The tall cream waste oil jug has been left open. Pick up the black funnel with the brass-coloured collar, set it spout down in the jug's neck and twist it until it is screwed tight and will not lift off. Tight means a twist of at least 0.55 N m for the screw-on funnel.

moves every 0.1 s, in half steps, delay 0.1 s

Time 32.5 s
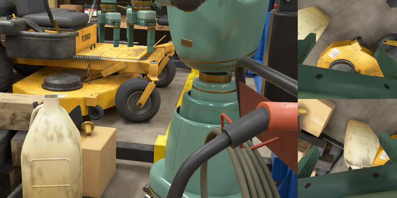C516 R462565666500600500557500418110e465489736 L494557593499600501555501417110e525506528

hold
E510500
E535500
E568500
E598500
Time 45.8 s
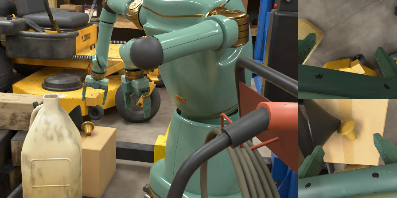C516 R437652745484599505599516498092e461528733 L493613593510599508555501417110e499546519

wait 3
Re497500499
hold
Re497500499
Re500500500
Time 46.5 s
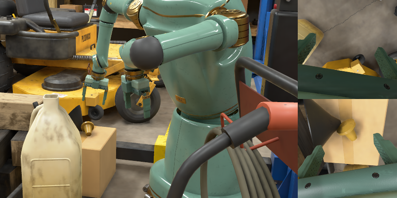C516 R437652745484599505599516498092e461528732 L493613593510599508555501417110e499546519

Re500500500
Re500500500
Re490498494
Re487498493
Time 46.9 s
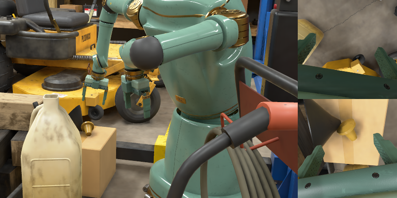C516 R437652745484599505599516498092e461528732 L493613593510599508555501417110e499546519

Re487498493
Re484498491
Re480498488
Re474498487
Re468498483
Re461496478
R500500500498500501497e454498475
R499512503496492505500e519516510
R497526504494482510500e541534521
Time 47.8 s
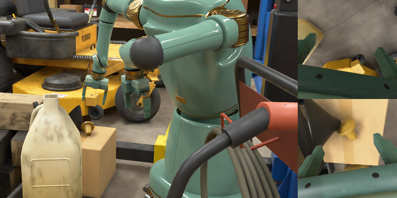C516 R437652745484599505599516498089e460528732 L493613593510599508555501417110e499546519

R500500500500500500500
hold
hold
R499498498500502500497
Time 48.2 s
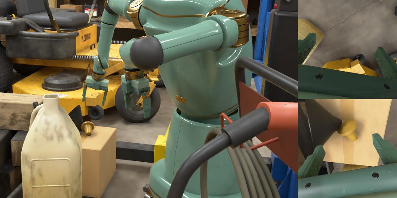C516 R437653745483598504599517501089e462530733 L493613593510599508555501417110e499546519

hold
R503498501500500500500
R501502502498498501500
R499506503497494504500
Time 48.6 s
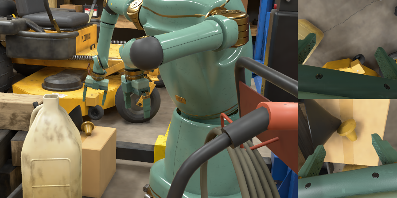C516 R437653745483598504599517500086e462530733 L493613593510599508555501417110e499546519

R498506501
hold
R502500499500498500500
hold
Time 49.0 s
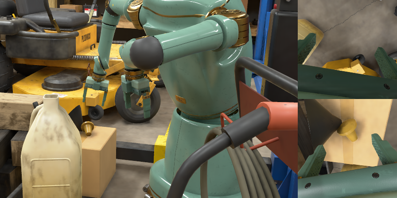C516 R437654745481598503598519503086e464531734 L493613593510599508555501417110e499546519

R500500500
hold
hold
hold
Re497498499
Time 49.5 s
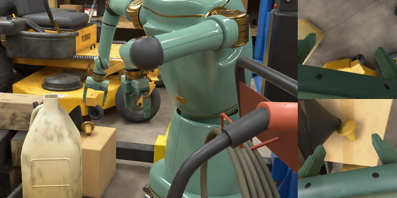C516 R437655745481598502598519503086e464531734 L493613593510599508555501417110e499546519

Re497500499
Re497498499
Re497498499
Re497498499
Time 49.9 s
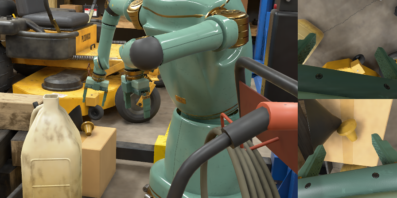C516 R437655745481598502598519503086e463531734 L493613593510599508555501417110e499546519

Re495498498
Re488496495
Re464496483
hold
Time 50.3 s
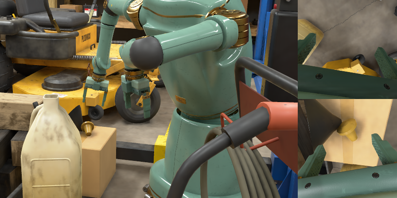C516 R437654745481598502598519503086e462531733 L493613593510599508555501417110e499546519

Re477500487 Le500500500
hold
Re483500489
hold
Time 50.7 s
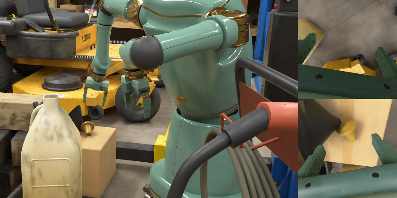C516 R437655745481598502598519503086e457531730 L493613593510599508555501417110e499546519

Re486498492
hold
Re487502493
R498500501498498501497
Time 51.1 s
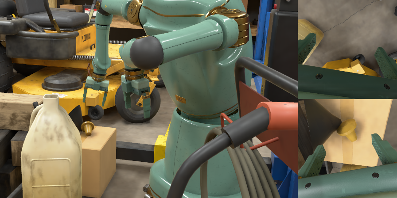C516 R437655745481598502598519503086e454531729 L493613593510599508555501417110e499546519

R501508502497494504500
R498512501497490506500
R500514504497488506500
R500516504497486506500
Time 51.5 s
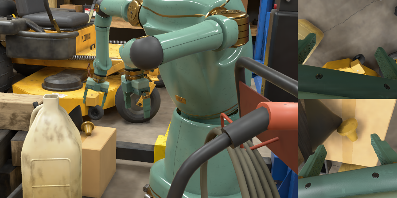C516 R437657746478598499597522508083e453533728 L493613593510599508555501417110e499546519

R499518503495484507500
R499518503495484507497
R500518504495484507500
R499518503495484507500
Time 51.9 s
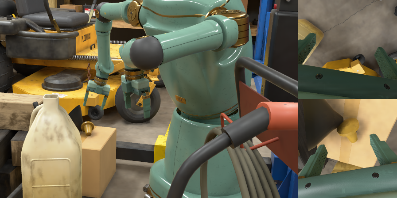C516 R436661746474596493594527518080e453539728 L493613593510599508555501417110e499546519

R497520504495484507500
R497518504495484507500
R499516503495486507500
R499516503495486507496
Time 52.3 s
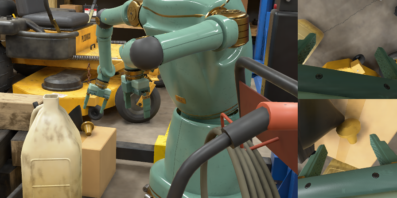C516 R436665747470594486590533529080e453546727 L493613593510599508555501417110e499546519

R499514503497488506500
R499512503497490506500
R499510503497490506500
R501510502497492504500
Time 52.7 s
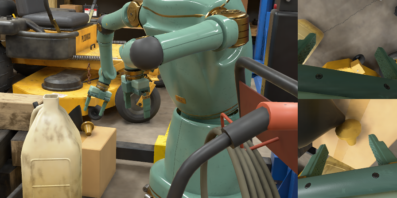C516 R436668748467592480586538535076e455552726 L493613593510599508555501417110e499546519

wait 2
R500498500
hold
R499500498
R496506497
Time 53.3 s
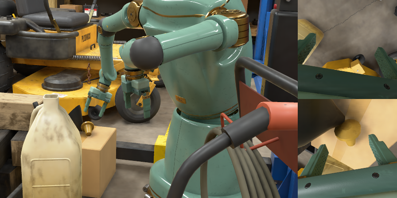C516 R436669748467592478584539537076e456555726 L493613593510599508555501417110e499546519

R495514496
R493516495e509516500
R494518494
R494520494
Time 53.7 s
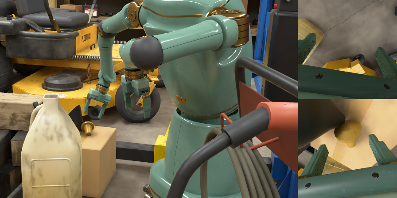C516 R434672747467592478584539537076e456557726 L493613593510599508555501417110e499546519

R491522491
R490522494
R493524495
R492524493
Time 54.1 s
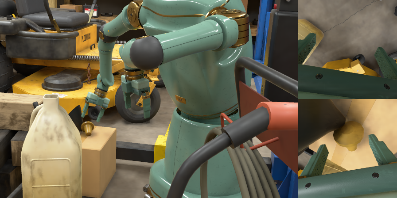C516 R433677745467592478584539537076e458562724 L493613593510599508555501417110e499546519

R492524493501502497500
R492524493
R492522493
R493522492
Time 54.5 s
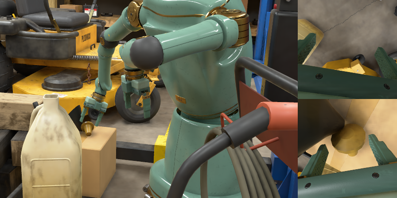C516 R431682744468592479585538537076e459569721 L493613593510599508555501417110e499546519

R493520495
R494516497
R496512497
R499506498
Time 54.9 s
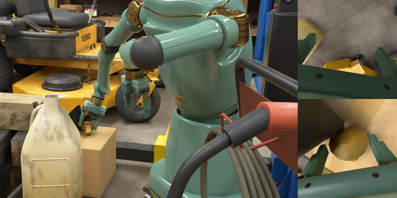C516 R429686743468592479585538536076e460575718 L493613593510599508555501417110e499546519

hold
hold
R500502500
R500504500500500500493
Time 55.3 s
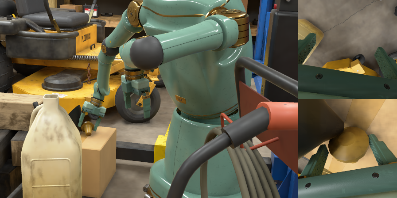C516 R429687742468592479585538536076e461576718 L493613593510599508555501417110e499546519

hold
hold
hold
R500500500500500500494
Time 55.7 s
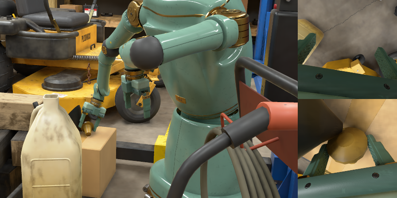C516 R429688742468592479585538536069e461577717 L493613593510599508555501417110e499546519

hold
hold
R500498500500500500490
R500498500500500500490
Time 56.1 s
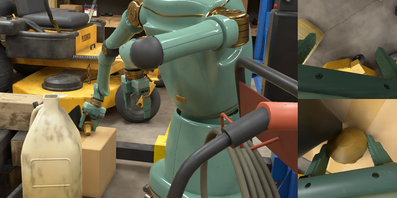C516 R429688742468592479585538536066e461577717 L493613593510599508555501417110e499546519

R500498500500500500490
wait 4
R501498502
hold
hold
hold
R502496499
R502494499
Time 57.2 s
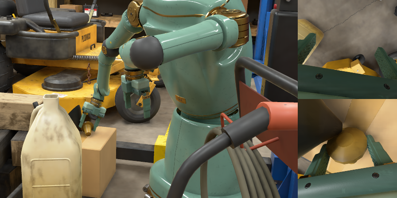C516 R429688742468592479585538536066e461577717 L493613593510599508555501417110e499546519

R504492500
R506490499
R506486499
R506482499
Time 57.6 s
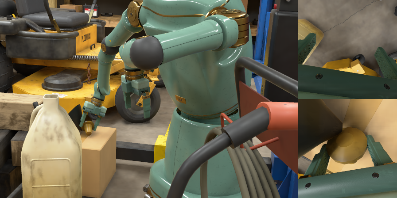C516 R430687742468592479585538537066e460574719 L493613593510599508555501417110e499546519

R510480497
R511478494
R512474493
R514474497
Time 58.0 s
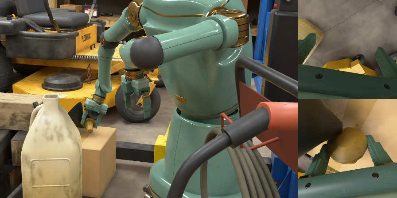C516 R432683741468592479585538536066e458568722 L493613593510599508555501417110e499546519

R513474495
R512474493
R511476494
R509482495
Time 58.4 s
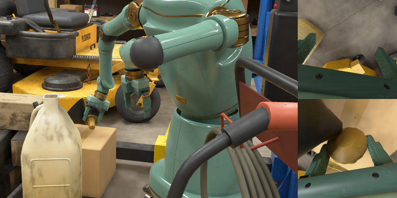C516 R434677740468592479585538536066e457560725 L493613593510599508555501417110e499546519

R505490497
hold
R500498500
R500498500
